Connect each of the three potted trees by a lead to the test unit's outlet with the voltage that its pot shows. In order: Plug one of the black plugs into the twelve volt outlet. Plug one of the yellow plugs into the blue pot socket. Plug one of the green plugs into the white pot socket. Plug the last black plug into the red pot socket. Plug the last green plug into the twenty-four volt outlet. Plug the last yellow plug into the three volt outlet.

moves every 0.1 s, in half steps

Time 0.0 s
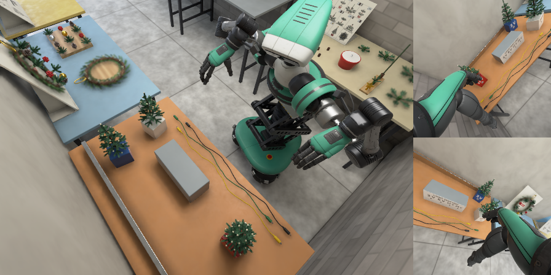C559 R513660420500600500407500462096t515488623i521606624m504606625r487607622l472604602e525658500 L588664335500600500593500538096t515512623i521394624m504394625r487393622l472396602e653687347

hold
Lm500502500
Li498500500m500519499r500511501l500502501
Li496500500m500544485r500542494l502524507
Li495500500m501555462r502564467l506554496
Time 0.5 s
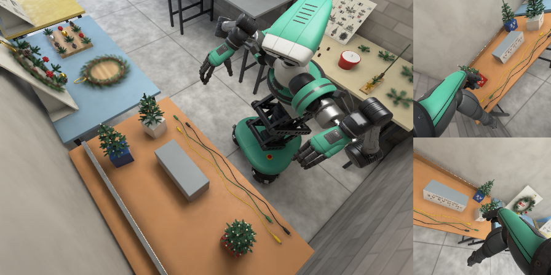C559 R513660420500600500407500462096t515488623i521606624m504606625r487607622l472604602e525658500 L588664335500600500593500538086t515512623i518395624m504427618r487422620l473410608e653687347

Lm502542456r503552448l507562468
Li498500500m502519468r502525456l504538454
Lm501504487r501504479l502512463
Lm501501494r500500495l500500484
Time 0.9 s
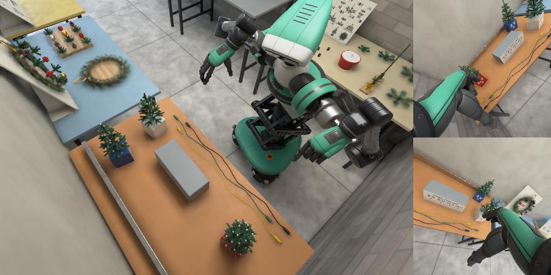C559 R513660420500600500407500462096t515488623i521606624m504606625r487607622l472604602e525658500 L588664335500600500593500538072t515512623i516395624m506456578r490461571l478461563e653687347

Lm500500495r500499495l501500494
Rm500498500
Ri498500500m500481499r500489501l500498501 Lm500500498r500500498
Ri496500500m500456485r500458494l502476507 Lr500500499
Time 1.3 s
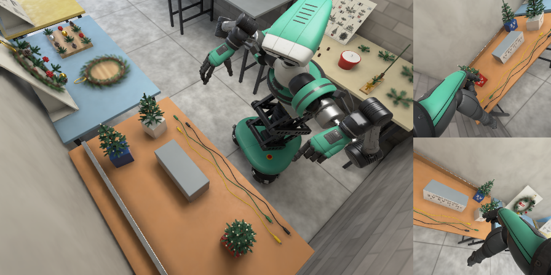C559 R513660420500600500407500462096t515488623i521606624m504601625r487604622l472604603e525658500 L588664335500600500593500538072t515512623i516395624m506456574r490460567l479461560e653687347

Ri495500500m502445462r502436467l506446496
Rm502458456r503448447l507438468
Ri498500500m502482468r502476456l504462454
Rl502488462
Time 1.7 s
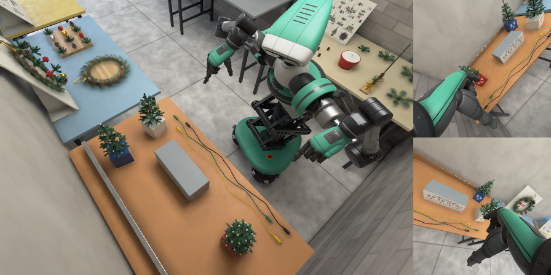C559 R513660420500600500407500462071t515488623i516604624m506544582r490539575l478538577e525658500 L588664335500600500593500538072t515512623i516395624m506456574r490460567l479461559e653687347

Rm500499494l500500484
Rm500500496r500501495l501500494
R501494501r500500498l500500498 L501494501
R504480501m500500498r500500498e509474508 L504482501e506484503
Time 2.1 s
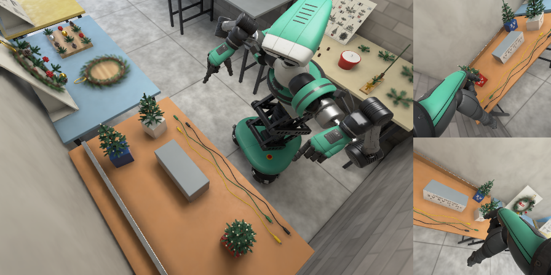C559 R513659420500600500407500462072t515488623i516605624m506544575r490540568l479539560e526658500 L588663335500600500593500538072t515512623i516395624m506456574r490460567l479461559e653686347

R506466503499500501500r500500498e517452514 L506468503499500501500e510468504
R507452504r500500498e520444514 L507454504e516454507
R506448503e523444508 L506450503e520442508
R503452500e521444507 L501452501e520444508
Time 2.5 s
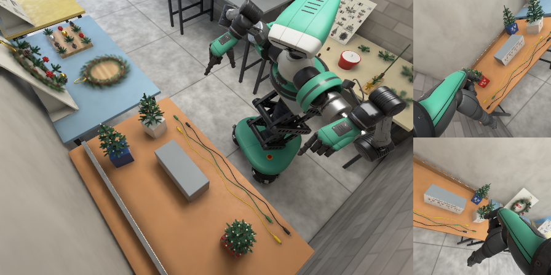C559 R514650420499600500407499462072t515488623i516605624m506544574r490540566l478539560e530646502 L589654335500600499593501537072t515512623i516395624m506456574r490460567l479461559e656676349

R500462500e517452508 L500460500e517454506
R497464500e514454508 L499464499501500501500e516456507
R497462500e516452507 L500460500e517452506
R500460500e516450507 L500458500e517448506
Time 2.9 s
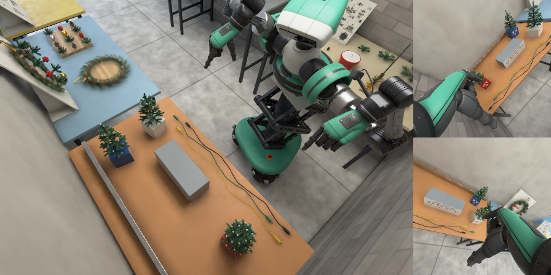C559 R514641420499600500407499462072t515488623i516605624m506544574r490540566l478539560e534635504 L589645335499600500593501537072t515512623i516395624m506456574r490460567l479461559e660665350

R501458501e517450506 L500458500e518444507
R500460500e514454506 L500462500e516448507
R499462499e516454504 L497462500e516448507
R497464500e514456503 L497462500e516448507
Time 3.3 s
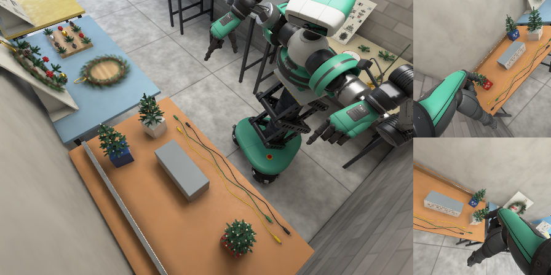C559 R514632420499600500407499462072t515488623i516605624m506544574r490540566l478539560e538625505 L589636335499600500593501537072t515512623i516395624m506456574r490460567l479461559e664653352

R497464500e514458503 L497464500e516448507
R497466500e513458501 L499464499500500500500e514450506
R499464499e513458501 L499464499e516446507
R499468499500500500500e511460503 L497468500499500499500e514450506
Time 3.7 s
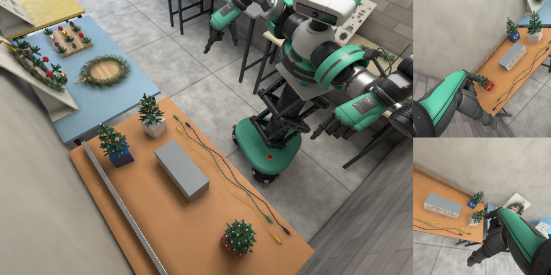C559 R514623420499600500407499462072t515488623i516605624m506544574r490540566l478539560e540615506 L588627335500600500593500537072t515512623i516395624m506456574r490460567l479461559e668641354

R497480500e507464504 L497476500e507466501
Re503480506 Le503484500
R497500500 L497500500
hold
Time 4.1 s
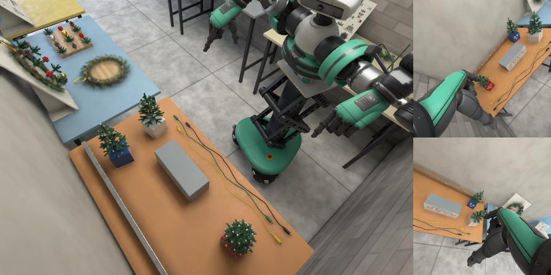C559 R513622420500600500407500462072t515488623i516605624m506544574r490540566l478539560e541611507 L588626335500600500593500537072t515512623i516395624m506456574r490460567l479461559e669636354

R499496499500500500500
hold
L503496500
R501498501
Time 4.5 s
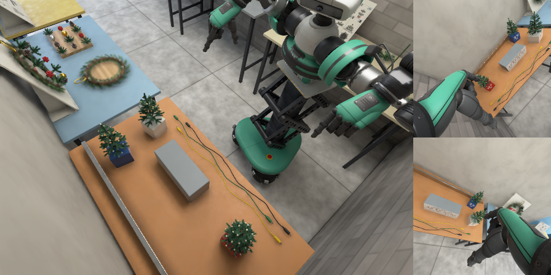C559 R513622420500600500407500462072t515488623i516605624m506544574r490540566l478539560e541611506 L588626335500600499593500537072t515512623i516395624m506456574r490460567l479461559e669636355

R496506501499500499500
R490516501497500494500
R486526503494500492500e482528510
R483536506490500490500e475536514
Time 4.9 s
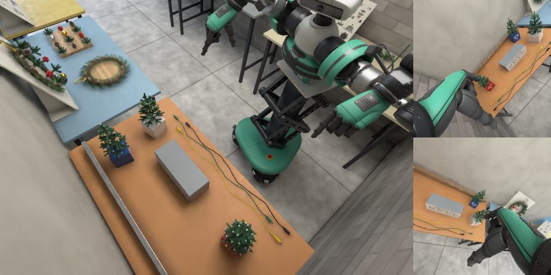C559 R511626420504600497407503462072t515488623i516605624m506544574r490540566l478539560e539614507 L588626335500600500593500537072t515512623i516395624m506456574r490460567l479461559e669636355

R479544507489500489500e473544524
R476554510489500486500e472552523
R470562513486502483500e470564527
R469570517483504483500e470574533 Le501496501
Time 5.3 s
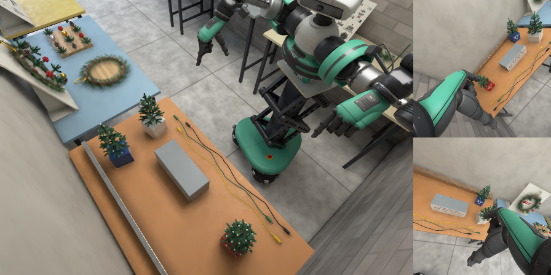C559 R506639422516598487408510463072t515488623i516605624m506544574r490540566l478539560e533625513 L588626335500600500593500537072t515512623i516395624m506456574r490460567l479461559e669636355

R469576523483506483500e475580540
R469582528482510482500e480586545
R468588535482512482500e487592550
R469592543482514482500e496594555
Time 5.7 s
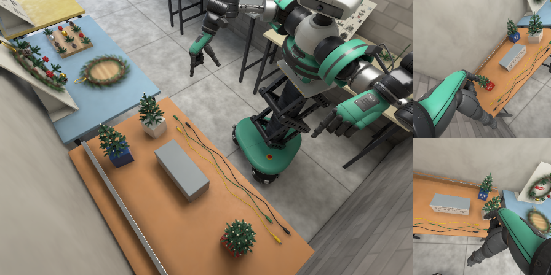C559 R499657428527592473407518468072t515488623i516605624m506544574r490540566l478539560e528644522 L588625335500600500593500537072t515512623i516395624m506456574r490460567l479461559e669636355

R472596551483518483500e504594561
R475600559484520485500e514594565
R478598565487520487500e524588569
R483596571489522489500e533580572
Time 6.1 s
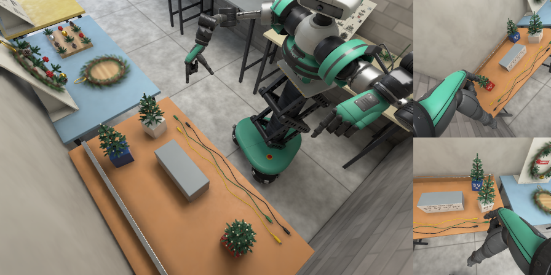C559 R493679440532585458405525480072t515488623i516605624m506544574r490540566l478539560e531664536 L587625335500600500593500537072t515512623i516395624m506456574r490460567l479461559e669636355

R489596576491522492500e541572572
R495590579494522494500e547562572
R503584579496522496500e551550570
R509578576499520496500e554540568
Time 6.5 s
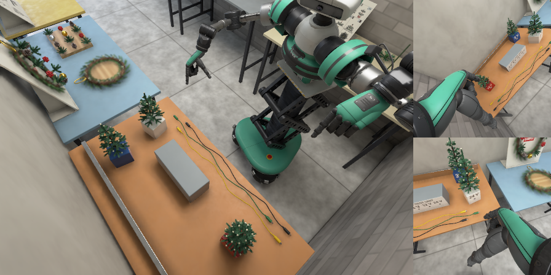C559 R492696455528582450404529493072t515488623i516605624m506544574r490540566l478539560e540678553 L588625335500600500593500537072t515512623i516395624m506456574r490460567l479461559e669636355

R513570575501518499500e553528563
R516562572503516500500e551518559
R520554565504514499500e548510554
R524544558506510500500e544502546
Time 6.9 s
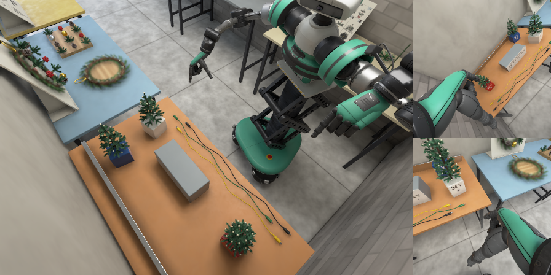C559 R495710471522582448405529506072t515488623i516605624m506544574r490540566l478539560e551683566 L588625335500600500593500537072t515512623i516395624m506456574r490460567l479461559e669636355

R524538552506508503500e541498541
R523530542506506503500e534494537
R521524535506504503500e527490530
R518520527504504501500e523492523
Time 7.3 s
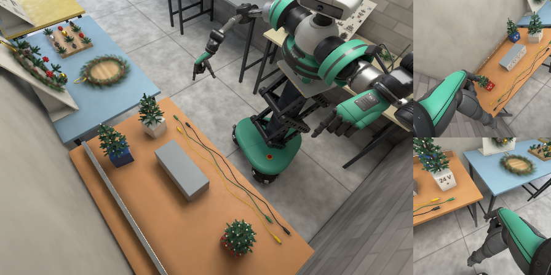C559 R500718481517585450404526512072t515488623i516605624m506544574r490540566l478539560e559681575 L588625335500600500593500537072t515512623i516395624m506456574r490460567l479461559e669636355

R516514521503502500500e517492517
R511510517503500500500e513494513
R507506510503500500500e507496507
R503502503
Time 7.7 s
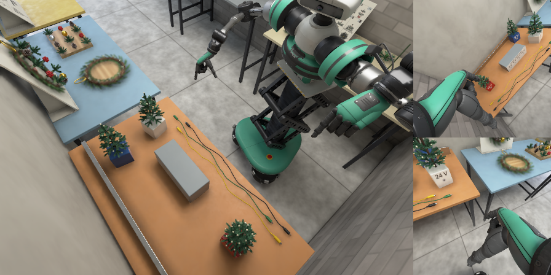C559 R502720484517586452404526513072t515488623i516605624m506544574r490540566l478539560e562680578 L588625335500600499593500537072t515512623i516395624m506456574r490460567l479461559e669636355

hold
R500500500
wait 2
L499504499501498499500
L490518496504496499500
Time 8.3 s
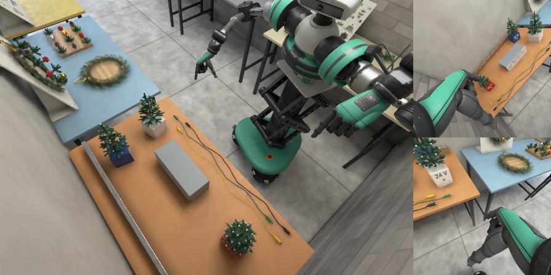C559 R502720484517586452404526513072t515488623i516605624m506544574r490540566l478539560e562680578 L588625335500600500593500538072t515512623i516395624m506456574r490460567l479461559e669636355

L477544492507492499500
L462576487511486497500
L448608487514480494500
L438634495516476493500
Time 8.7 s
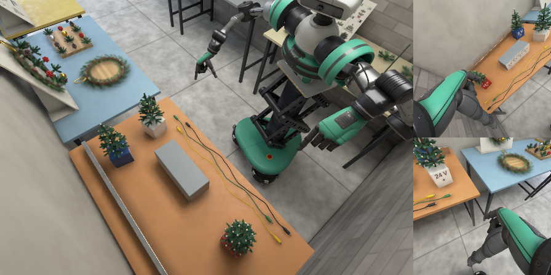C559 R502720484517586452404526513072t515488623i516605624m506544574r490540566l478539560e562680578 L580642332502600508588494547072t515512623i516394624m506456574r490460567l479461559e665645352

L431652507517474494500
L429666526517472497500e465600502
L429672548518472499500e466612511
L431670570518474501500e466614523
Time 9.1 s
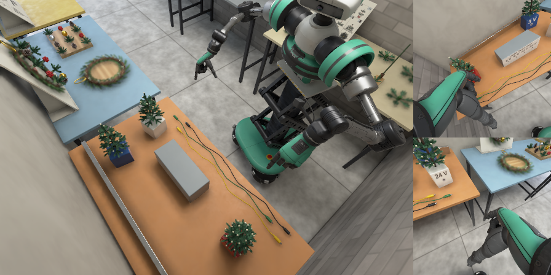C559 R502720484517586452404526513072t515488623i516605624m506544574r490540566l478539560e562680578 L567673336503598521578485561072t515512623i516394624m506456574r490460567l479461559e657666352

L437658589518476504500e470612535
L444640605518478507500e478606545
R501500501 L452616613518478510500e480596551
L459592612518480513500e486584554
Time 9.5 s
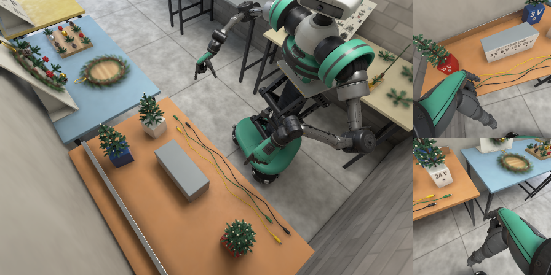C559 R502720484517586452404526513072t515488623i516605624m506544574r490540566l478539560e562680578 L552706356494594535567478571072t515512623i516394624m506456574r490460567l479461559e651689361

L468568603516484513500e490570552
L476546589514488511500e493556547
L483530568513490510500e496540538
L490516544510494507500
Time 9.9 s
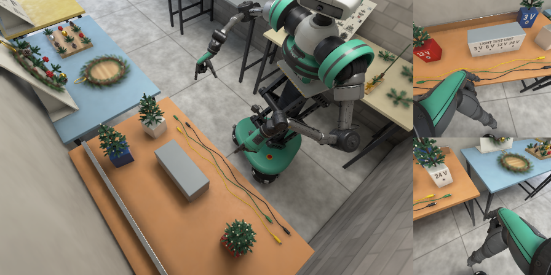C559 R502720484517586452404526513072t515488623i516605624m506544574r490540566l478539560e562680578 L544719379480587545560475576072t515512623i516394624m506456574r490460567l479461559e649702371

L496506521
hold
L500500500500498500500
hold
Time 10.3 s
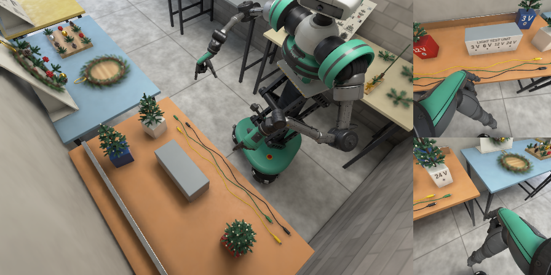C559 R502720484517586452404526513072t515488623i516605624m506544574r490540566l478539560e562680578 L543720382478586546559474576072t515512623i516394624m506456574r490460567l479461559e649703373

hold
B501498501
B504494504
B509487509
